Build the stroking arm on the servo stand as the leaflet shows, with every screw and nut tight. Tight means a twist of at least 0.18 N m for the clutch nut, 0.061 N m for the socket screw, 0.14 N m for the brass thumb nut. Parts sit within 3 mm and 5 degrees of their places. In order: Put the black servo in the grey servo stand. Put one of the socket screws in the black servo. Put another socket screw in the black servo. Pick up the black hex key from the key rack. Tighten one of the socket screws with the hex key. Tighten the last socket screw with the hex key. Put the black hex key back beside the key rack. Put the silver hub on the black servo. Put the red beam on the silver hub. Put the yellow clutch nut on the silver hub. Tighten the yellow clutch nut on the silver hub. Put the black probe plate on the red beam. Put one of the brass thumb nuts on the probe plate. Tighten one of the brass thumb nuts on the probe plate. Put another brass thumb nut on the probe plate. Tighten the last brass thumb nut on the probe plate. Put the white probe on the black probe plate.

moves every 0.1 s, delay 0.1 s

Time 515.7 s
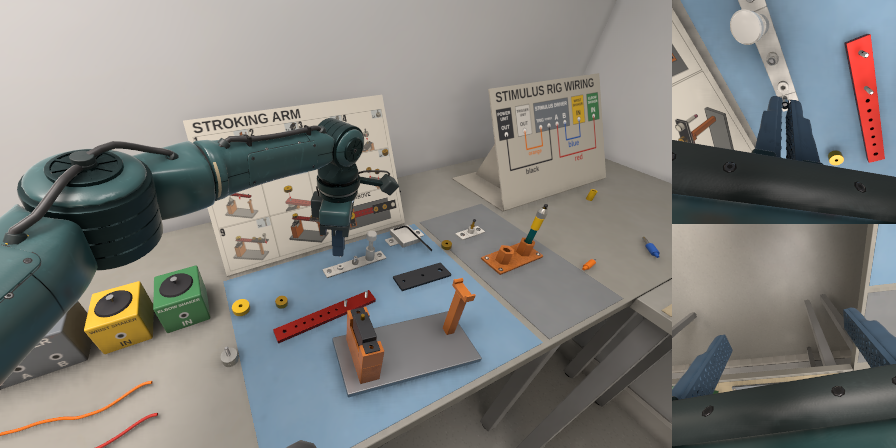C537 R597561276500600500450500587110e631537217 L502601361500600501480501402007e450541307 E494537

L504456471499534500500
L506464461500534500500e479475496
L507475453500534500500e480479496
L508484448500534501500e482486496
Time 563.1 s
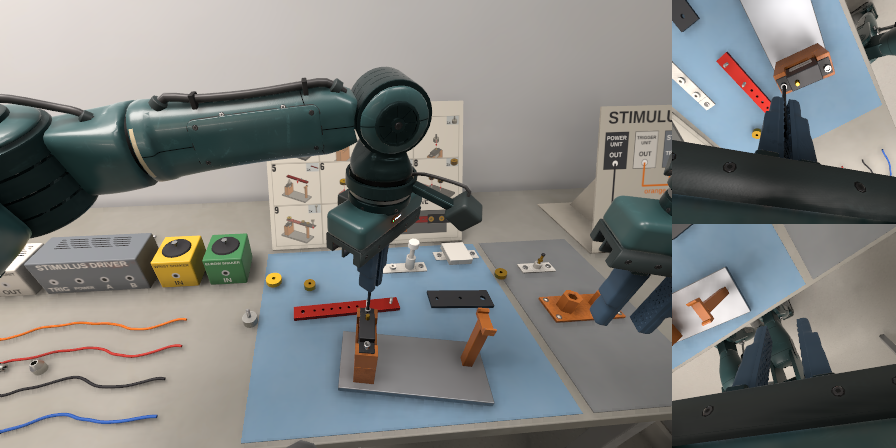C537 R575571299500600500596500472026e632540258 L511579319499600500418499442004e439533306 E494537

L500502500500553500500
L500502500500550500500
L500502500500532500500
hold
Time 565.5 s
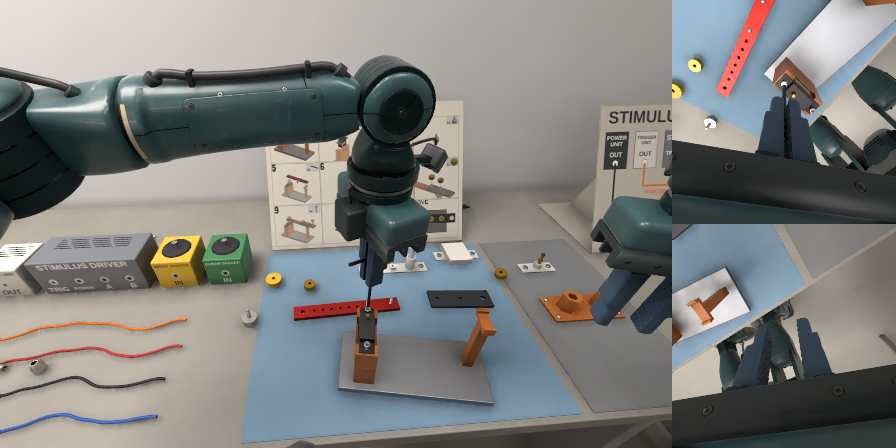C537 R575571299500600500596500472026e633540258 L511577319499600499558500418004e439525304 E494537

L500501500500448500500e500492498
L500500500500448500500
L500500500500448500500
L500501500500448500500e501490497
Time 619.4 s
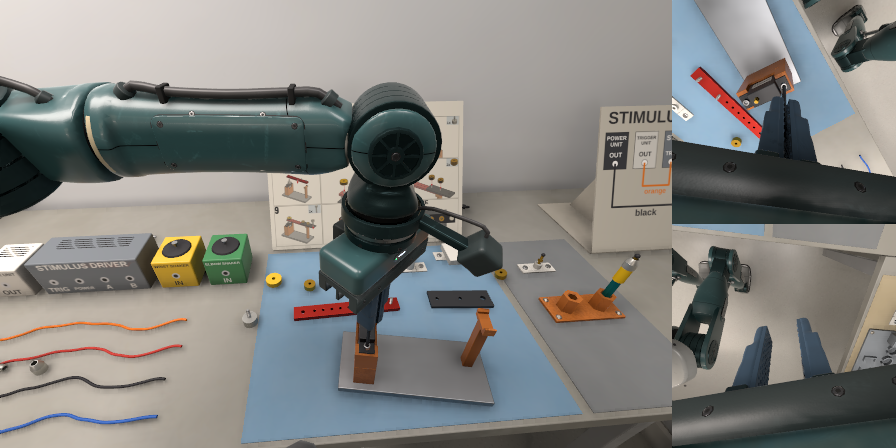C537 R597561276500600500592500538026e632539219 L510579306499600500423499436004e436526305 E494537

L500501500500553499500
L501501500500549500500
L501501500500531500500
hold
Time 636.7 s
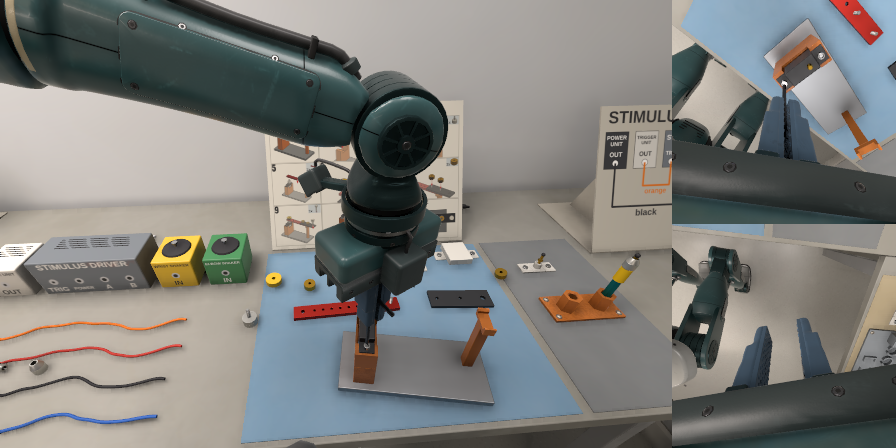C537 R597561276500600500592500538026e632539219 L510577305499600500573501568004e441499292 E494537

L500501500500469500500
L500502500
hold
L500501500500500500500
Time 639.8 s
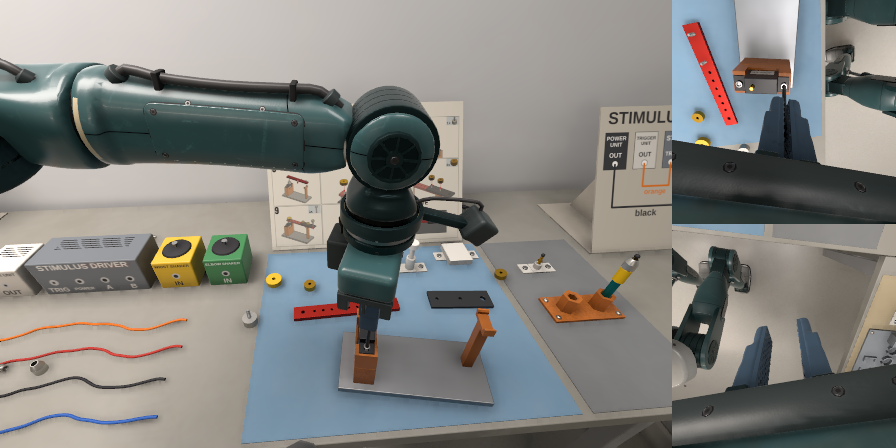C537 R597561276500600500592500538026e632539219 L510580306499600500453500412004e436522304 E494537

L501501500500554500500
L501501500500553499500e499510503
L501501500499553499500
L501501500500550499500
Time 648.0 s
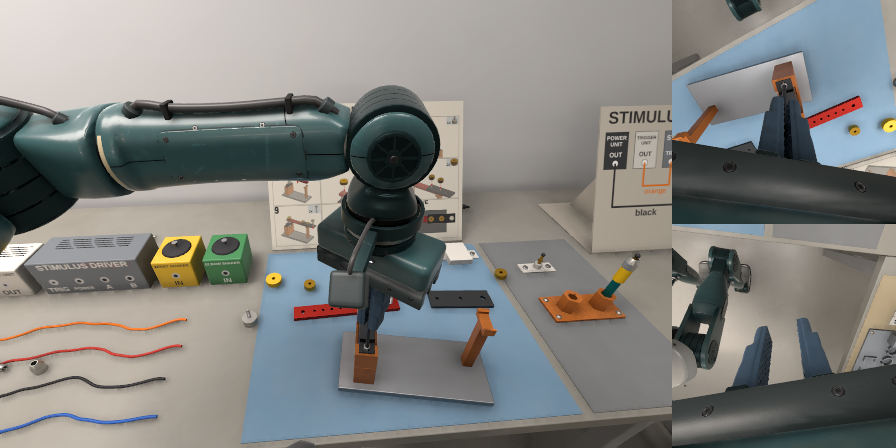C537 R597561276500600500593500538026e632539219 L510580306499600500414499552004e436530305 E494537

L500497500500488500500
L500495500500491500500
L500495500500493500500
L500497500500496500500
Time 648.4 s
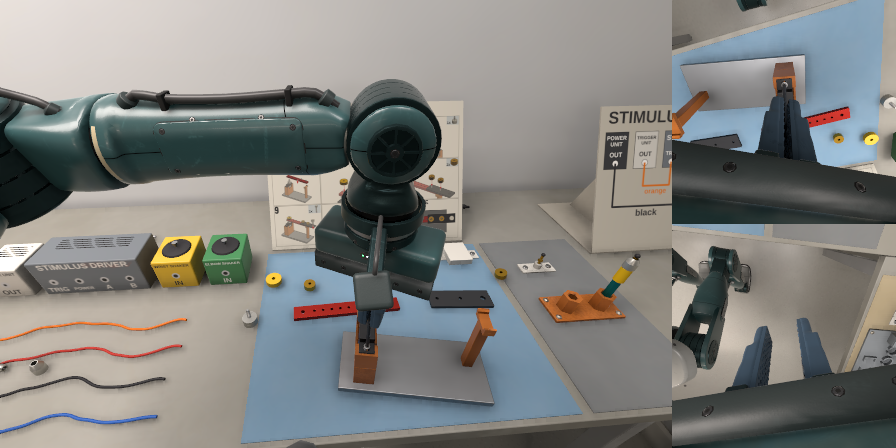C537 R597561276500600500593500538026e632539219 L510578306499600500408499540004e436529305 E494537

hold
hold
L500492500500486500500
L500484500500472500500
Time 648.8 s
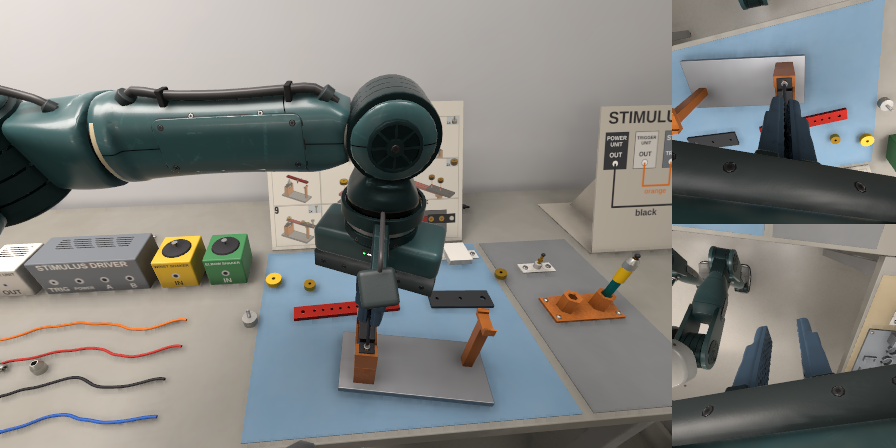C537 R597561276500600500592500538026e632539219 L510577306499600500405499531004e436527305 E494537

L500482500499462500500e499482495
R497500501500502500500 L499484500499457500500e499480494
R484500509500512500500e503489515 L499484501499455500500
R469500517500521500500e504479533 L498485502499456500500
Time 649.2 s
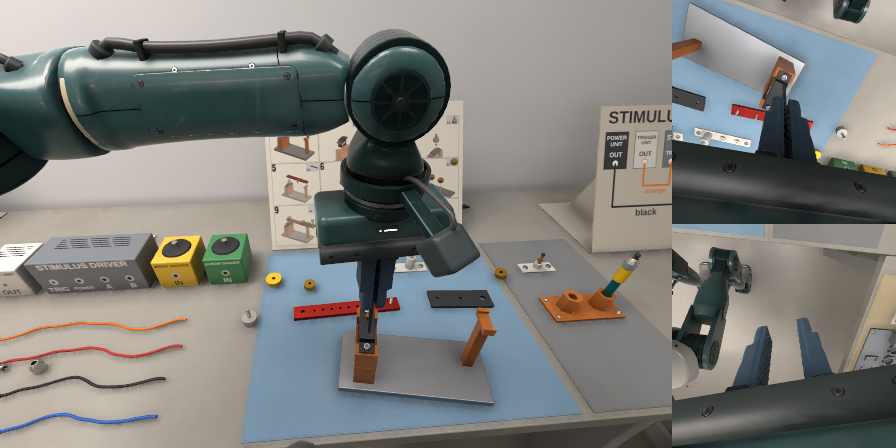C537 R594561278500600500595500531026e632537221 L510569306500600499404500471004e436520303 E494537

R465501519500523500500e505484542 L497488503499461500500
R469501517500520500500e505501551 L497490503500467500500
R473501515500517500500e503522564 L498491502500472500500
R481501510500514501500e500522548 L499493502500479500500
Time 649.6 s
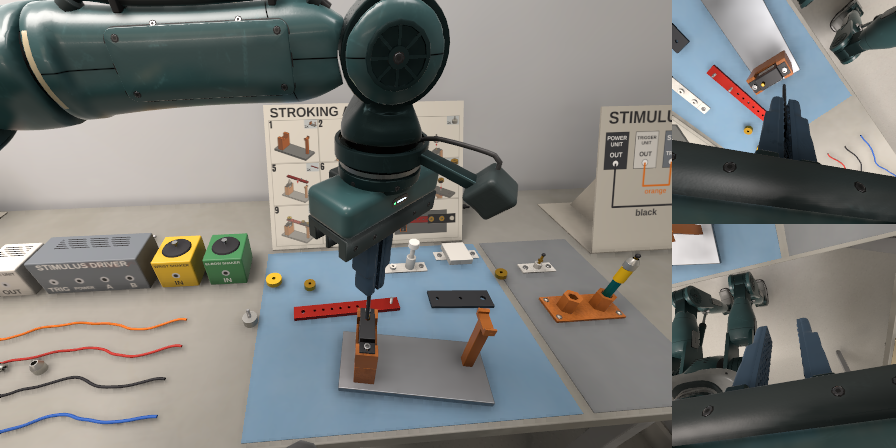C537 R581561285501600500600499502026e634537244 L509565307500600499430500428004e435514301 E494537

R490501506500510501500e499504517 L499496502500488500500e500495498
R494500503500506500500e499487499 L499498500500493500500e499499499
R493499503e498482499 L499499500500494500500
R492499505500503500500e498481499 L499499501500494500500
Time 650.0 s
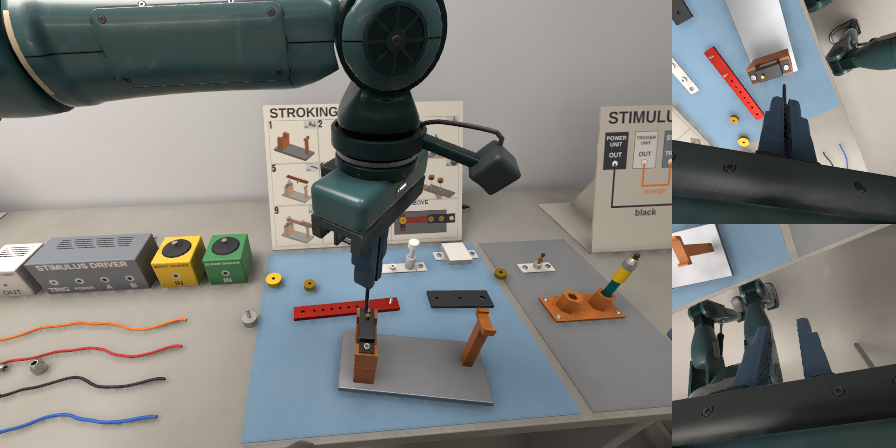C537 R577561287500600500600500492026e634535248 L509563307501600499442500419004e434513300 E494537

R493500504500503500500e498483498 L498499501500495500500
R494500503500504500500e497484499 L499498500500495500500
R494500503500504500500e497485499 L499498501500494500500
R494500504500503500500 L499498501500494500500
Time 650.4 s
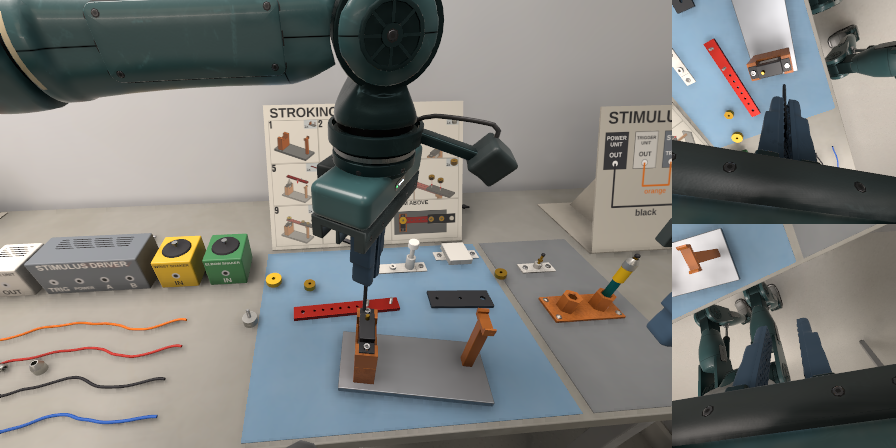C537 R574561289501600500599499487026e633528247 L508563308501600499449500414004e434512299 E494537

R494500503500503500500 L499498501500494500500
R494500503500504500500 L499498501500494500500
R494500503500504501500 L499499501499494500500
R494500503500504501500 L499499501499494500500
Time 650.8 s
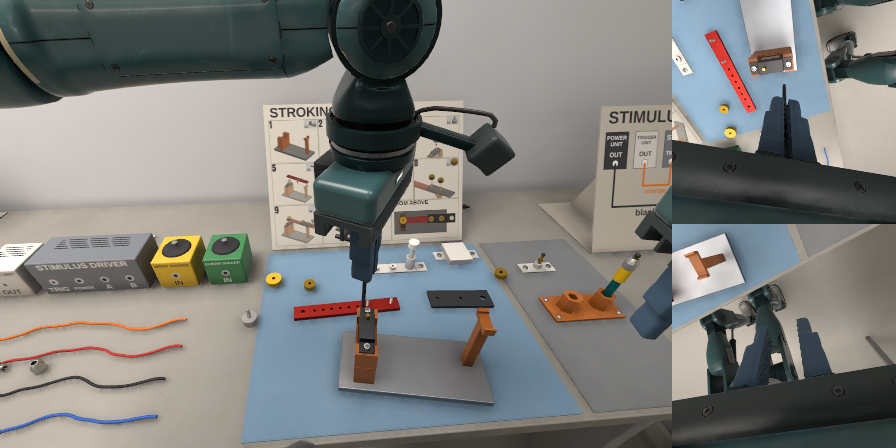C537 R572561290500600500598500482026e631521247 L508562308501600499457499410004e433512299 E494537

R494500503500504500500 L499498501500494500500
R495500503500503500500 L499498501501494500500
R486500507499509501500 L497497503499486500500
R471500515495519502500e473451517 L494496506495470501500
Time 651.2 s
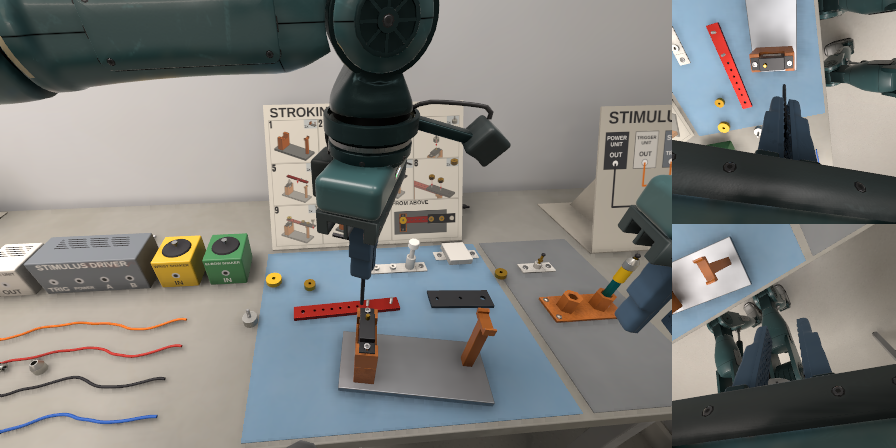C537 R568561292499600499596500474026e628513248 L507561309501600499469499405004e433511299 E494537

R458501520490526503500e462443530 L490496507490459501500
R452501522486528507500 L489497507485455499500
R451501522485528510500 L491499507482455496500e482506499
R451500522485528512500 L493500508482455493500e476508498
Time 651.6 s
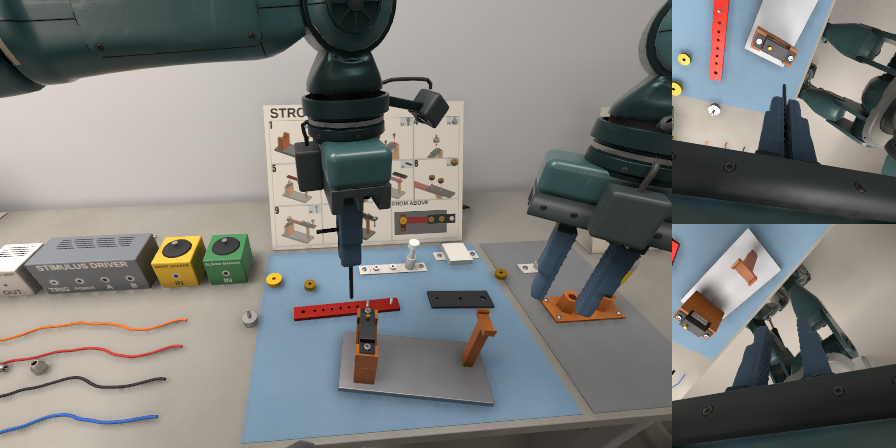C537 R549562301488598483580499439026e612494262 L503560311508598481531479407004e428511298 E494537

R450499523486529514500e482500534 L495501508483455490500e468510496
R450499524488529516500e491510531 L496501509484455488500e462512493
R450499525489529517500e494511526 L497501510487455486500e457512488
R450498525491529518500e493508521 L498499510490455483500e454510482
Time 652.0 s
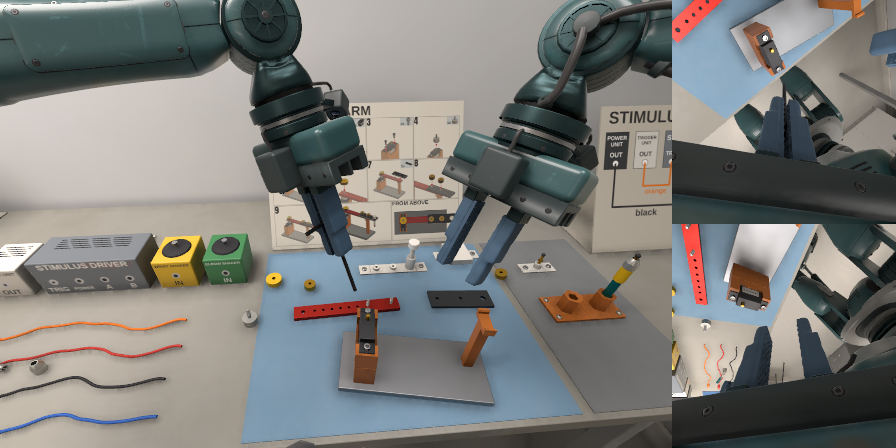C537 R528561311459588477549500413026e605496275 L501560315540588476574453452004e413516295 E494537

R453497525493529519500e497508514 L498498511493455482500e454506476
R460497523495529519500e503510508 L497497512496455481500e459500471
R473497517497523516500 L498497510498465485500e470496475
R488498508498512509500 L500498504499483492500
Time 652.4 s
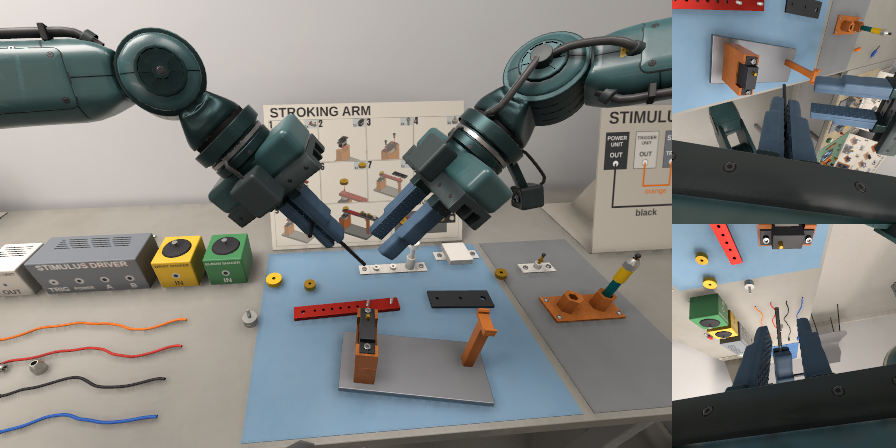C537 R511561320432573491512500401026e605499280 L500560320568573504573432503004e396517285 E494537

hold
L500500501
hold
R496502500
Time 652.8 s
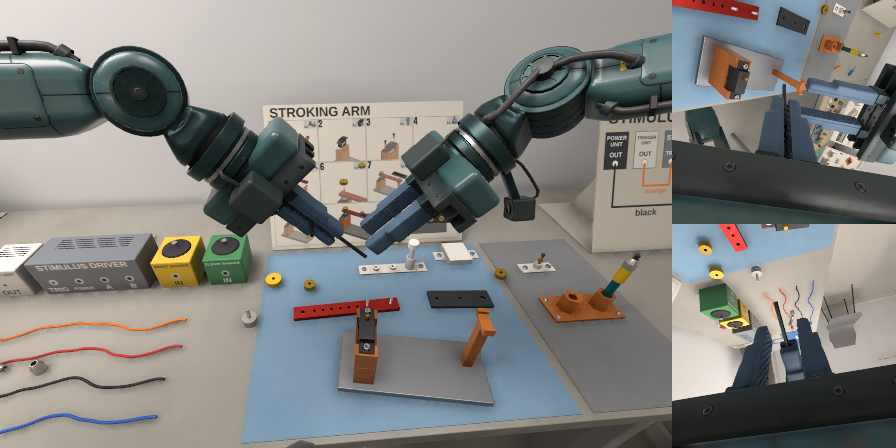C537 R511560321430571493509499400026e606500280 L500560320569572506572431506004e396516284 E494537

R491508501501500501500
R487512501501500502500
R486513500
R489510499
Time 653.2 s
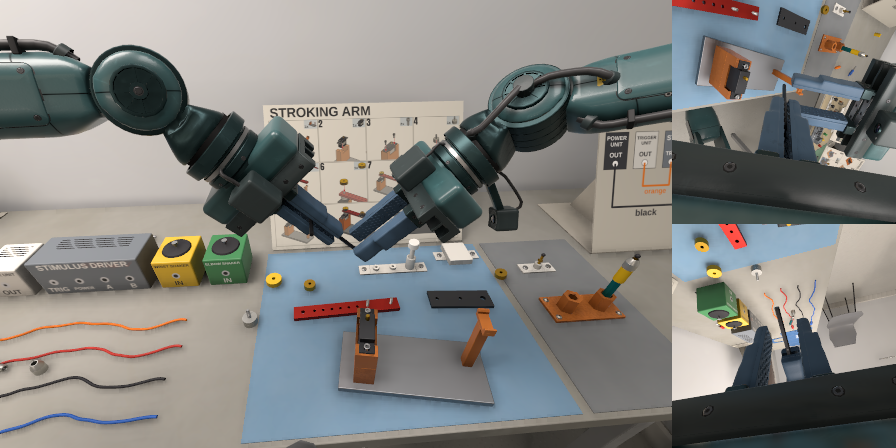C537 R506565321428569494509500400026e603500284 L500560320569572506572431506004e396516284 E494537

hold
hold
hold
hold
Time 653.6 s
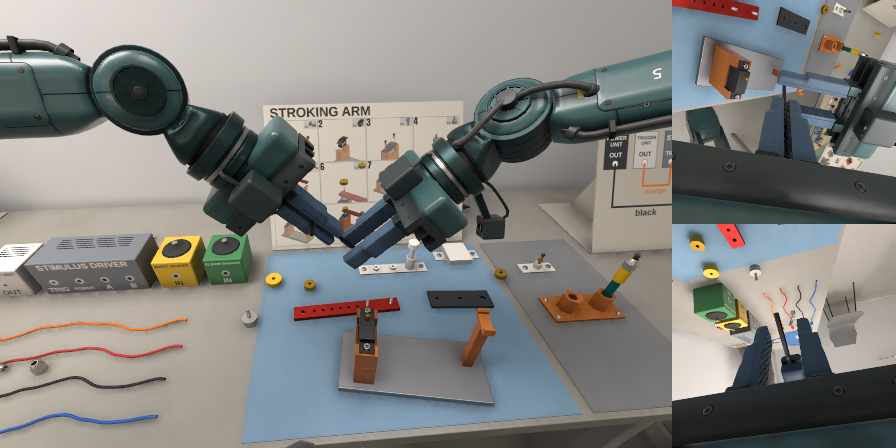C537 R505566321428569494509501400026e602500285 L500560320569572506572431506004e396516284 E494537

R500500501500500500474
hold
R500500500
hold
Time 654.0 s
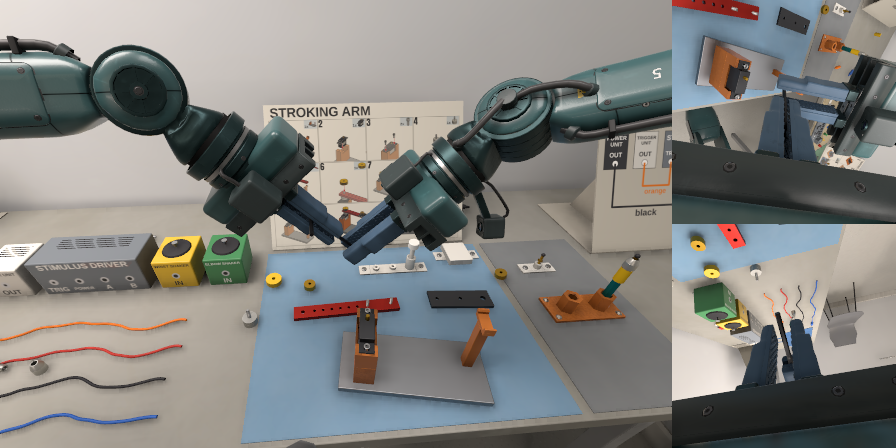C537 R505566321428569494509501400006e602500285 L500560320569572506572431506004e396516284 E494537

hold
hold
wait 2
L500500500500500500527
hold
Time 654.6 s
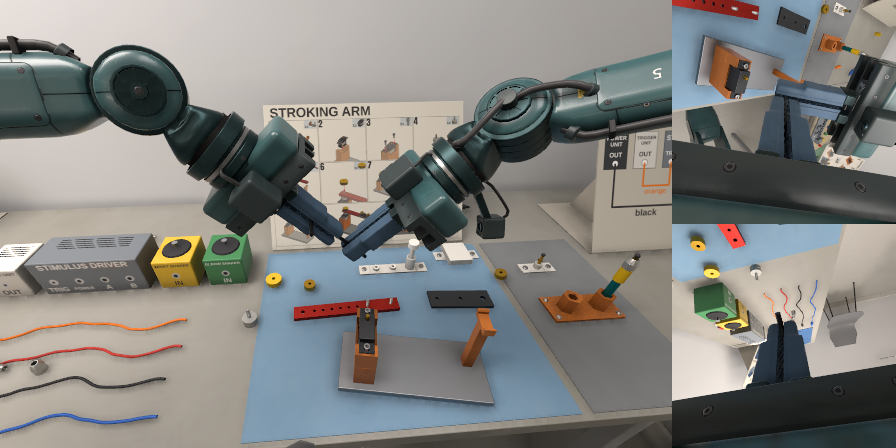C537 R505566321428569494509501400003e602500285 L500560320569572506572431506004e396516284 E494537

hold
hold
hold
hold
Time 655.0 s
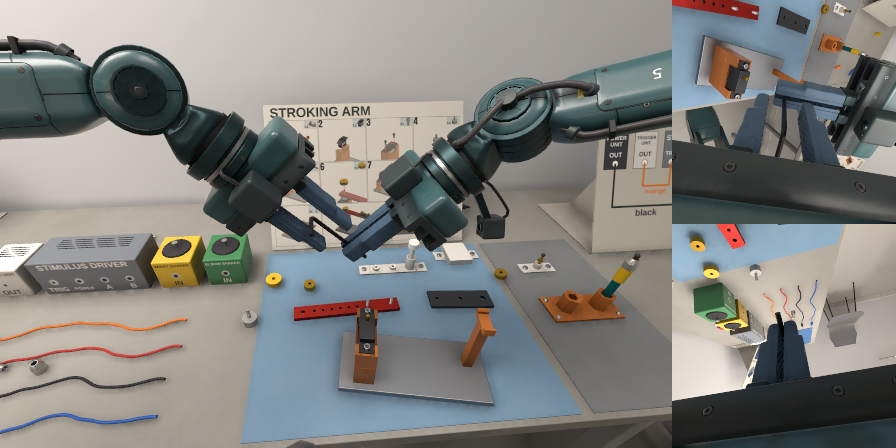C537 R505566321428569494509501400003e602500285 L500560320569572506572431506031e396516284 E494537

L496496500
L488488499
L478478498
L472471497500499500500
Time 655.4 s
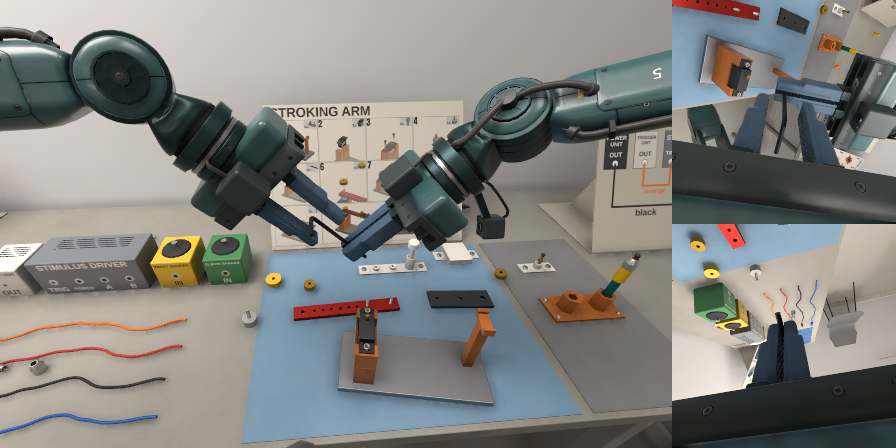C537 R505566321428569494509501400003e602500285 L496555320569572506572431506031e392517281 E494537

L476475498
L488487499500500500500
hold
hold
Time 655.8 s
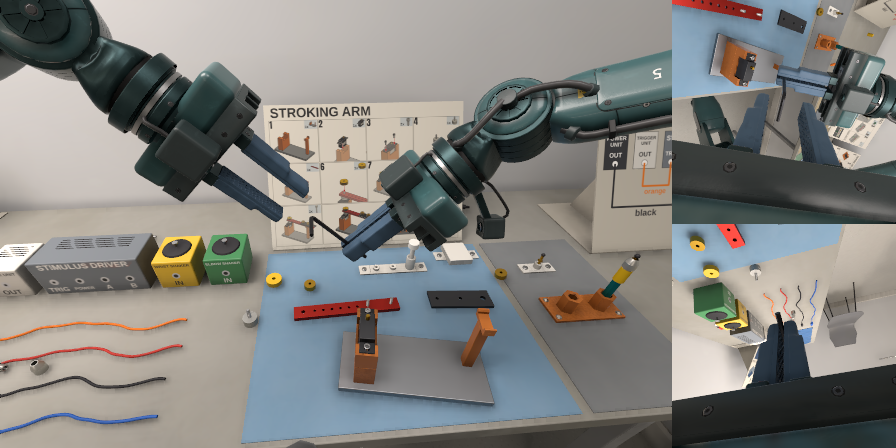C537 R505566321428569494509500400003e602500285 L489548319569572507572431506031e388516276 E494537

L500500500
R506502501501490496500 L489501497500504504500e499496496
R516506503503472491500 L470504493500510512500
R525508507505458487500 L455507490500514518500
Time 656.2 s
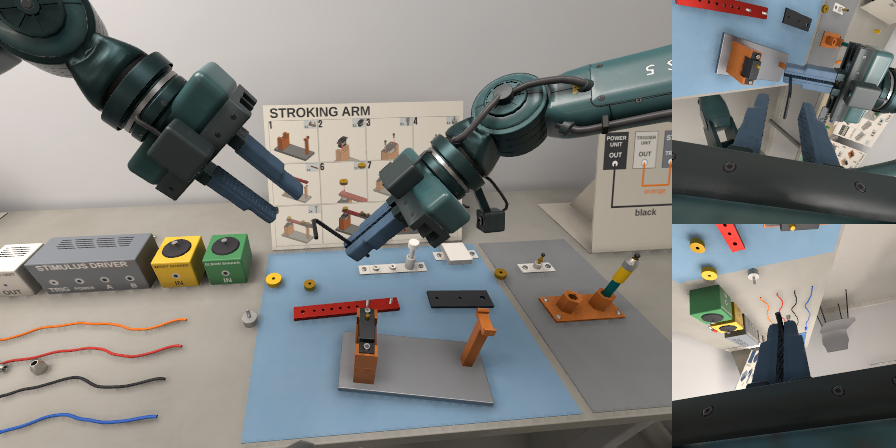C537 R508567322435574483527501404003e600502288 L484549318564577502577436501031e387516275 E494537

R529509510507453486500e478515529 L449510489501516520500
R531510511509453487500e479516526 L446512488502516520500
R533511513511453489500e484520523 L446514488503516520500
R533510514513453492500e491522519 L446516489504517520500
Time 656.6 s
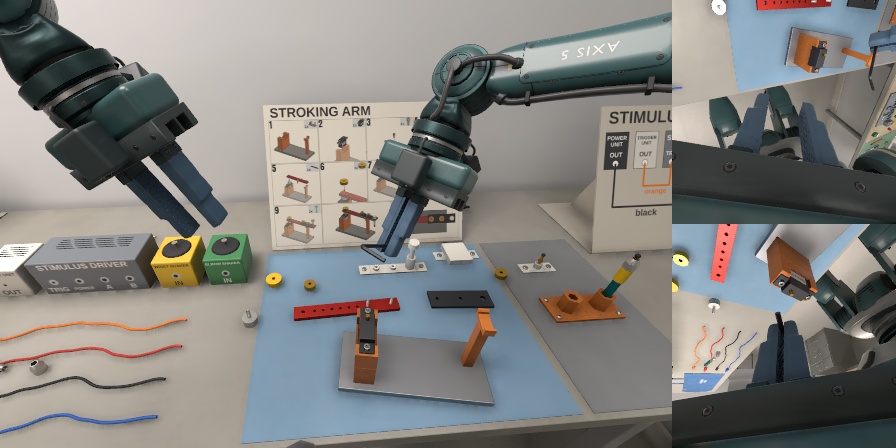C537 R521571326471587460582501443003e592508299 L462553313539592493589460480031e383516270 E494537

R532510517515453494500e496519513 L447518490505517520500
R531511518516453496500e499511506 L448519491507516520500
R529511518516453499500e504505500 L448519491508516519500
R528510518516453502500e512503495 L449519492507516516500
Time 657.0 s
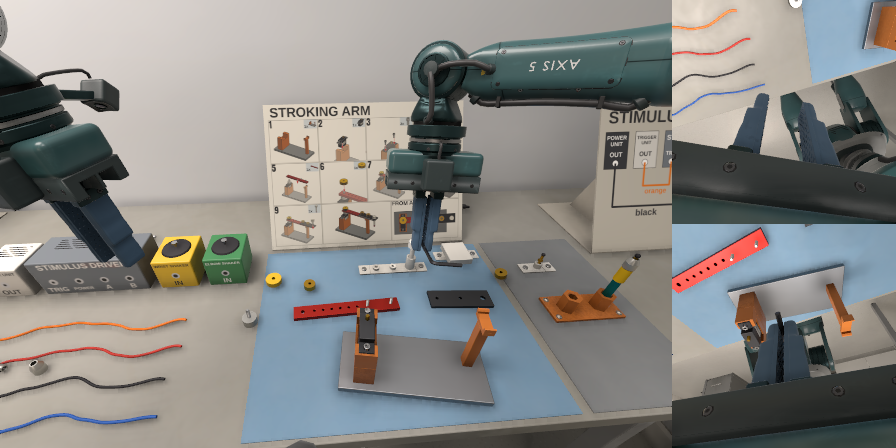C537 R534575333501596472600501508003e592514302 L440561309512599496589488456031e378519262 E494537

R526510519515454504500 L451520492505516511500
R524510519514454507500e521501487 L454520492503516506500
R523511518511453509500e523500484 L457519491502517503500
R523511516507453507500e519499486 L468514493501513502500
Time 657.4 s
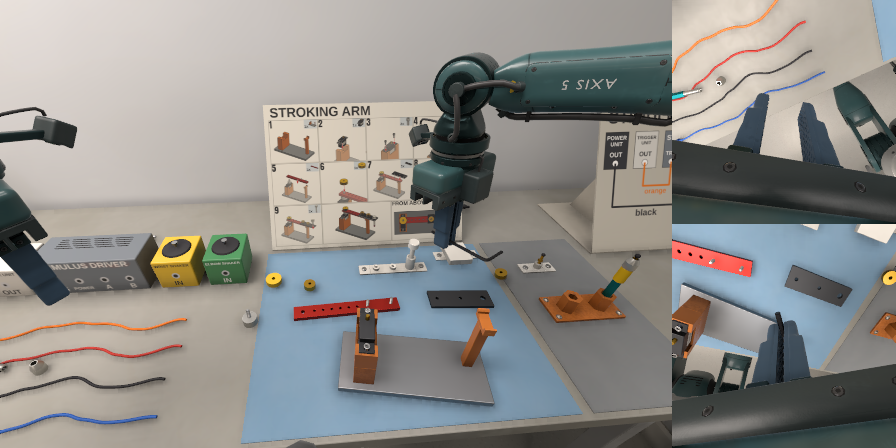C537 R545580341504600495572501569003e600515297 L420569306501600500576499436031e370528250 E494537

R524512515503454504500e513504492 L485507496500506501500
R524513515501453502500e508504495
R524514515500453501500e506505497
R522513514500453500500e504503498
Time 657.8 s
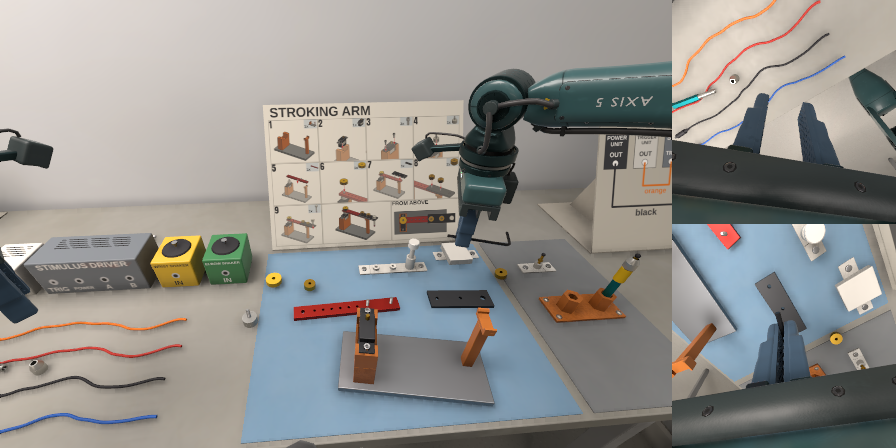C537 R555585348502600499512500599003e605516294 L416571304501600500573500431031e369530248 E494537

R522515513500453500500e504504499
R522517513500453500500e504504499
R521519512500454500500e503505500
R519520511500453500500e501504501
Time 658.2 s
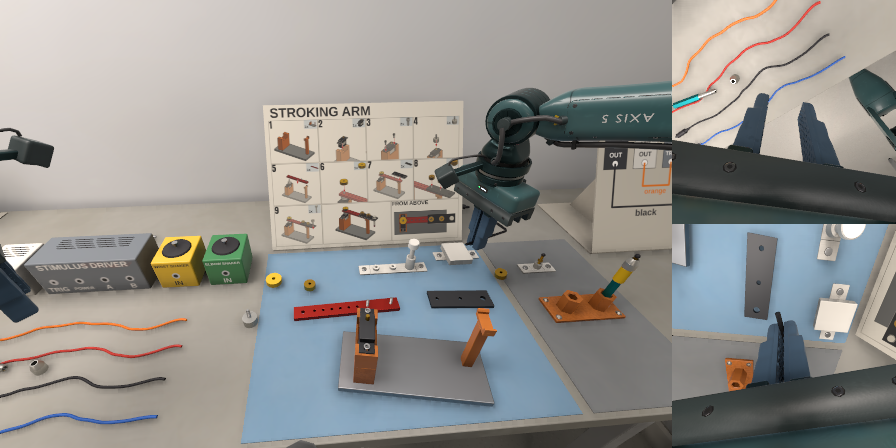C537 R564592353502600501446501584003e606518294 L416571305501600500573500432031e369530248 E494537

R517521511500453501500e501506502
R515523509500453501500e499505503
R512526507500453500500
R508526505501457500500e499509505
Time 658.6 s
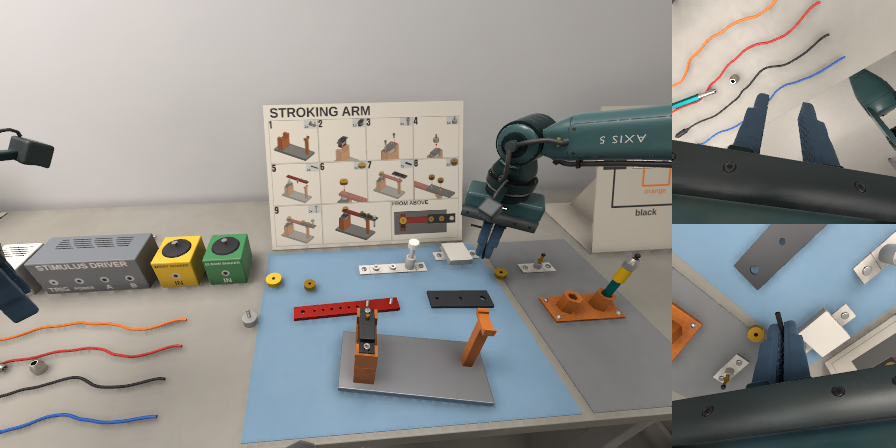C537 R571602357501600502405501531003e606521295 L416571305501600500573500432031e369530248 E494537

R504525502500464500500e497506505
R501519501500476500500
R500509500500489500500
R500502500
